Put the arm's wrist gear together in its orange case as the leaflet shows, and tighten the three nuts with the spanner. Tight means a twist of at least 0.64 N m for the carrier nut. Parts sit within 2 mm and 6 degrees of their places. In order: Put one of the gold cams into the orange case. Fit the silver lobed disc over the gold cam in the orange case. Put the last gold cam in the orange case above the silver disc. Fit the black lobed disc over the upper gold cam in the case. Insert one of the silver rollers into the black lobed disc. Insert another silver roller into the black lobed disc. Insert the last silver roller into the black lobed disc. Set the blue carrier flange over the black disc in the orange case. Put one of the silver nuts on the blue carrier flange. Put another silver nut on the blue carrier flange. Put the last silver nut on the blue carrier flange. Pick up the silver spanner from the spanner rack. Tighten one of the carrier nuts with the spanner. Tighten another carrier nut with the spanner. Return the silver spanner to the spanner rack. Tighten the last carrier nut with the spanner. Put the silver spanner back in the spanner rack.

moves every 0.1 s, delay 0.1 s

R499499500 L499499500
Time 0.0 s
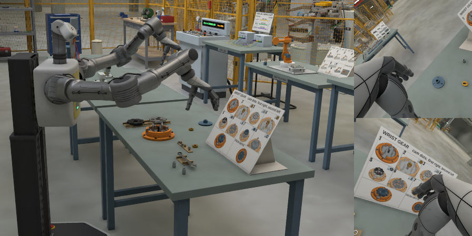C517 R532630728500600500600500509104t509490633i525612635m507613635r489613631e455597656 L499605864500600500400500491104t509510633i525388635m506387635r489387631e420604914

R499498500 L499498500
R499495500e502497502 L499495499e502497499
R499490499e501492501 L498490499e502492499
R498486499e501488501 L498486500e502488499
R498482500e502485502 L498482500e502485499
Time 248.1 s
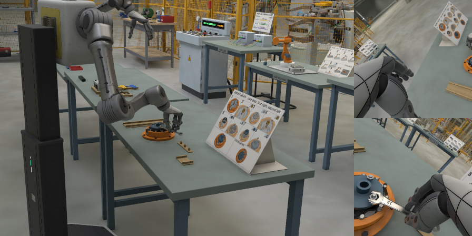C517 R499673778499600509582496557008t517539634i527562636m507564635r489547560e439622679 L451573895500600500402500522104t509510633i525388635m506387635r489387631e349559921

R494499495500507499500t499518493
R495500496500505500500t499518493
R497500497t499518494m499490496
Rt498517494
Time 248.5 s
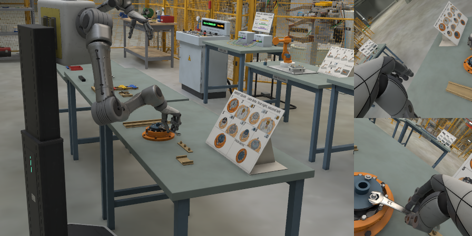C517 R498673777500600509586495550008t517539634i526563636m507565635r489547560e434624681 L451573895500600500402500522104t509510633i525388635m506387635r489387631e349559921

Rt498517494
Rt499517494
R497499498500501500500t499517494
R495499497500504500500t499517494
R494499495500507500500t499517494
R493499495500507500500t499517494
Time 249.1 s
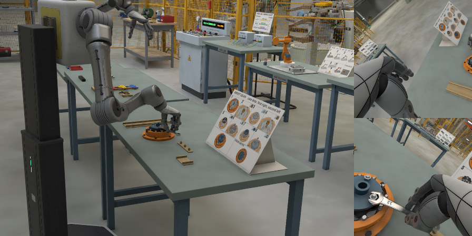C517 R497673776500600509588495547008t517540634i526563636m507565636r489547560e431625682 L451573895500600500402500522104t509510633i525388635m506387635r489387631e349559921

R493499496499506500500t498517494
Rt498517494
Rt498516494i497486495m499489495
Rt498516494
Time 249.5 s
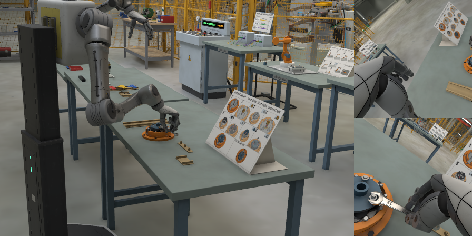C517 R496673776501600508591495541008t517540634i527563636m507565636r489547560e428627684 L451573895500600500402500522104t509510633i525388635m506387635r489387631e349559921

Rt498516494
Rt498516494
R499500499500497500500t498516494
R501500500500494500500t498516494
R502500500501494501500t498517494
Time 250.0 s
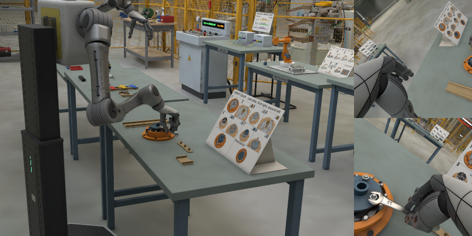C517 R496673776501600508589495545008t517539634i527562636m507564635r489547560e430626683 L450573895500600500402500522104t509510633i525388635m506387635r489387631e349559921

R503500500501494501500t499518494
R505499498t499518493i497488495m500491496
R507498494t499519493
R508498492t499519493m500492497
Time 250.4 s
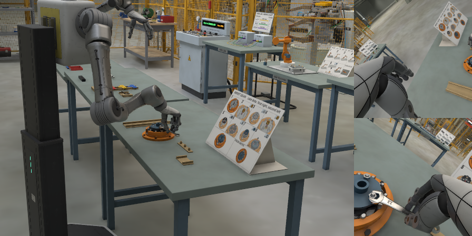C517 R498673775500600509587496549008t516538634i526561635m507563635r489547560e434624680 L450573895500600500402500522104t509510633i525388635m506387635r489387631e349559921

R507497492t499520493m499493497
R504498495t499520493
Rt499520493e506498499
Rt499520493
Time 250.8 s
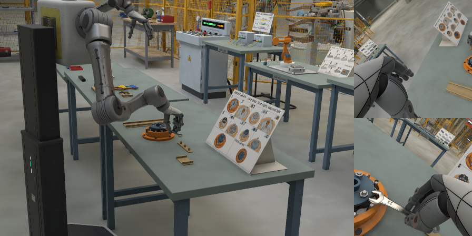C517 R500673773500600509587496550008t516538634i526561635m506563635r489547560e436623678 L450573895500600501402500522104t509510633i525388635m506387635r489387631e349559921

Rt499520493
R500496499t499520493
R499487499t499520493
R498481500500498500500t499520493
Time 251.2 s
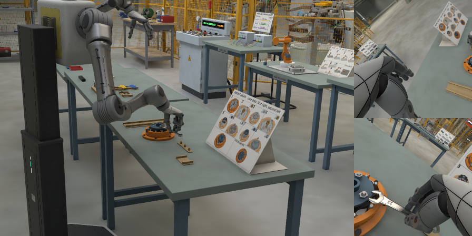C517 R500670773500600509587496550008t516538634i526561635m506563635r489547560e437622678 L451573895500600500402500522104t509510633i525388635m506387635r489387631e349559921

R497484503500491500500t499520493
R496489507500483500500t499520493
R494492512500476500500t499520493
R492493516500471500500t499520493
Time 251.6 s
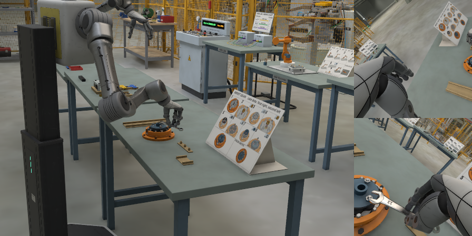C517 R499665777499600508573495568008t516538634i526561635m506563635r489547560e447616673 L450573895500600501402500522104t509510633i525388635m506387635r489387631e349559921

R490494517500469500500t499520493
R489495518500469500500t499520493
R489496519500469501500t499520493
R489496518501469501500t499520493
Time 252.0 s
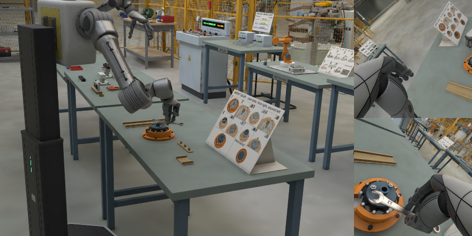C517 R494664785496600506535496593008t516538634i526561635m506563635r489547560e468604673 L451573895500600501402500522104t509510633i525388635m506387635r489387631e349559921

R490496518501469501500t499520493
R490497518500469501500t499520493
R491498517500470501500t499520493
R490498518500470501500t499520493
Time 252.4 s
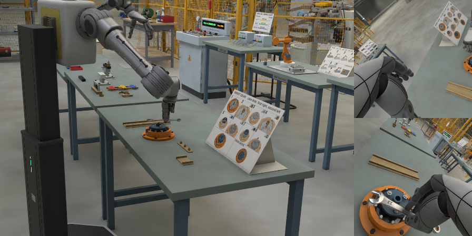C517 R490663792494600503491496599008t516538634i526561635m506563635r489547560e489590682 L451573895500600501402500522104t509510633i525388635m506387635r489387631e349559921

R489497519500469501500t499520493
R489497519500469501500t499520493
R489498519500469501500t499520493
R489498519500469501500t499520493
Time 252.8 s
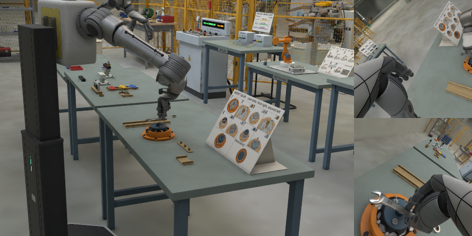C517 R486663800493600500447496585008t516538634i526561635m506563635r489547560e504581699 L451573895500600501402500522104t509510633i525388635m506387635r489387631e349559921

R489498520500469501500t499520493
R488498520500469501500t499520493
R488498520500469500500t499520493
R489500519499470500500t499520493
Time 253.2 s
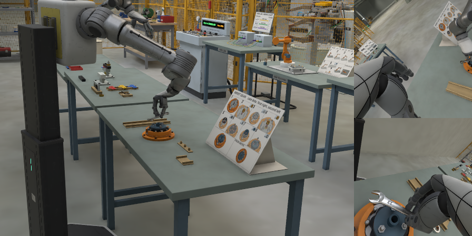C517 R482663809493600497415496553008t516538634i526561635m506563635r489547560e509581718 L451573895500600501402500522104t509510633i525388635m506387635r489387631e349558921

R489500519499470500500t499520493
R488500519500469500500t498520493
R488500519500469500500t498520493
R488501519499469500500t498520493
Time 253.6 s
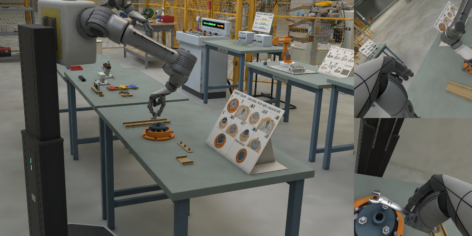C517 R477663817495600495401496510008t516538634i526561635m506563635r489547560e509583740 L451573895500600501402500522104t509510633i525388635m506387635r489387631e349558921

R489502519499469500500t498520493
R489503518499470500500t498520493m500492496
R490503515500473499500t498520493
R492504513500479499500t498520493
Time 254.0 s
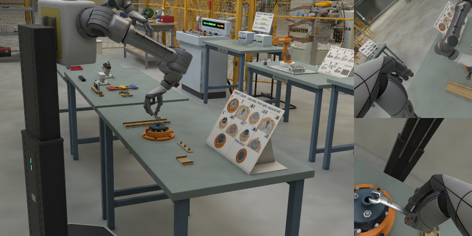C517 R473665825498600493406495467008t516538634i526561635m507563635r489547560e504584760 L450573895500600501402500522104t509510633i525388635m506387635r489387631e349558921

R493506509500488500500t498520493
R495509506500495500500t498520493
R497514502t498520493m499493497
R499514499t498520493i498489496
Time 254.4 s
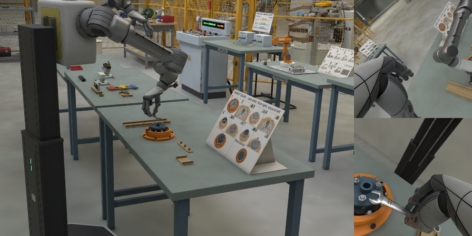C517 R471669828498600492410495456008t516538634i526561635m507563635r489547560e500587767 L450573895500600501402500522104t509510633i525388635m506387635r489387631e349558921

R500508499t498520493
R500501499t498520493
Rt498520493
Rt498520493
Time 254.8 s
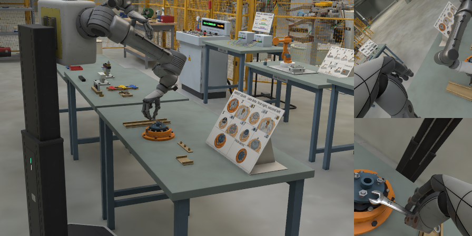C517 R471672828499600492410495457008t516538634i527561635m506563635r489547560e499588768 L450573895500600500402500522104t509510633i525388635m506387635r489387631e348558921

Rt498520493
Rt498520493i497489496
R500499498t498520493
Rt498520493
R500499498t498520493
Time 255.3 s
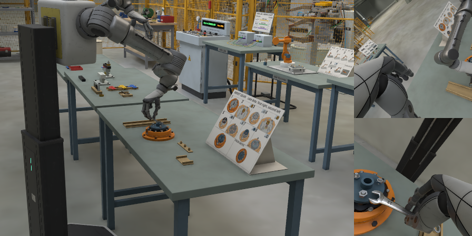C517 R471672828499600492410495457008t516538634i526561635m506563635r489547560e499588767 L450573895500600500402500522104t509510633i525388635m506387635r489387631e349558921

Rt498520493
Rt498520493
Rt498520493
Rt498520493e496507500
Rt498520493e489520494
Rt498520493e483529492
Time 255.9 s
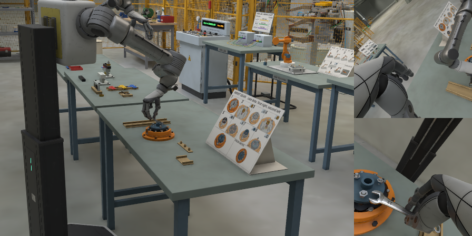C517 R471671828498600492410495457008t516538634i526561635m506563635r489547560e497592766 L450573895500600500402500522104t509510633i525388635m506387635r489387631e349558921

Rt498520493e480531493
Rt498520493e477531495
Rt498520493e477527498
Rt498520493
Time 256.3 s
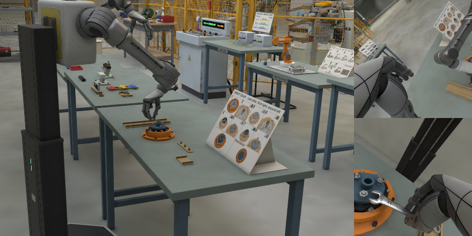C517 R472671828498600493410495457008t516538634i526561635m506563635r489547560e489604762 L450573895500600500402500522104t509510633i525388635m506387635r489387631e349558921

Rt498520493e493506502
R500499499500500499500t498520493
Rt498520493
Rt498520493
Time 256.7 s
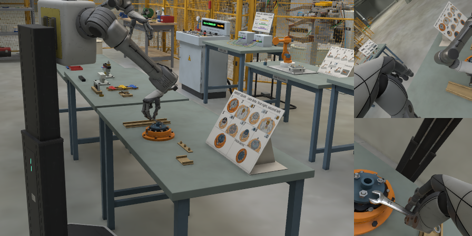C517 R471672828499600492410496457008t516538634i526561635m506563635r489547560e487606762 L450573895500600500402500522104t509510633i525388635m506387635r489387631e349559921

R500499498500500499500t498520493
R501500496500499497500t498520493e504496502
R503501493499498496500t498520493m500493497e507493500
R505500492t498520493e508492499
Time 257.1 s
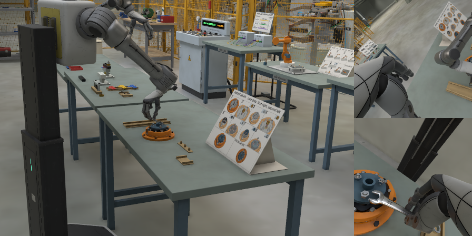C517 R472672827503600492410499455008t516538634i526561635m506563635r489547560e489605761 L450573895500600500402500522104t509510633i525388635m506387635r489387631e349559921

R506499493500500499500t498520493e508491498
R505499493t498520493e508491499
R505499495500502500500t498520493e508491500
R507499500500508500500t498520493e508491500
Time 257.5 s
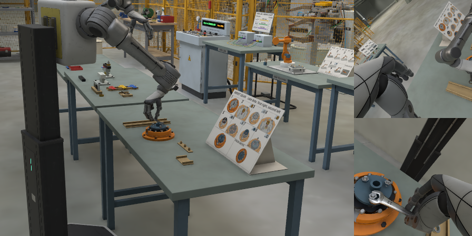C517 R475672825504600491410499456008t516538634i526561635m507563635r489547560e492601760 L450573895500600500402500522104t509510633i525388635m506387635r489387631e349559921

R511499504500515500500t498520493
R515499505500521501500t498520493
R518499504501526501500t498520493
R521499503501529500500t498520493
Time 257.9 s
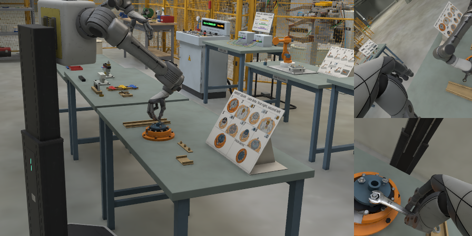C517 R481672827500600491401499485008t516538634i526562636m507563635r489547560e494601756 L450573895500600500402500522104t509510633i525388635m506387635r489387631e349559921

R524498501501531499500t498520493e501507480
R524499498501532499500t498520493
R524499495501532500500t498520493
R524499493501532500500t498520493
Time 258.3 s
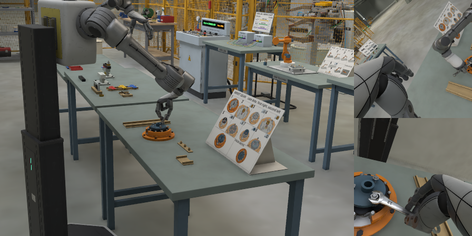C517 R491672827496600492405499532008t516538634i526562636m507563635r489547560e495604745 L450573895500600500402500522104t509510633i525388635m506387635r489387631e348559921

R523499490501532500500t498520493
R522500486500533499500t498520493
R520500484500533499500t498520493
R517500482501532500500t498520493
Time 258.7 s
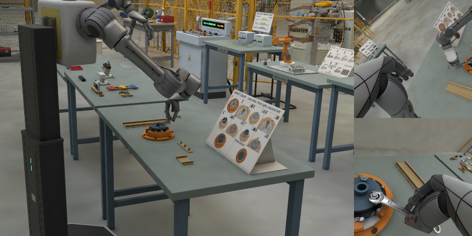C517 R501672822493600494431500573008t516538634i526562636m507563635r489547560e493607729 L450573895500600500402500522104t509510633i525388635m506387635r489387631e348559921

R515499480501532500500t498520493
R513499478501532499500t498520493
R510499477501532499500t498520493
R508500476500532499500t498520493
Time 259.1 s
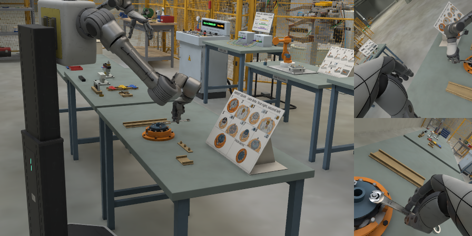C517 R506672814491600498473499596008t516538634i526562636m507563635r489547560e486611711 L450573895500600500402500522104t509510633i525388635m506387635r489387631e349559921

R505500475500532499500t498520493e466518469
R502500475501532499500t498520493e459522474
R498501475500532500500t498520493e454524479
R495501475500532500500t498520493
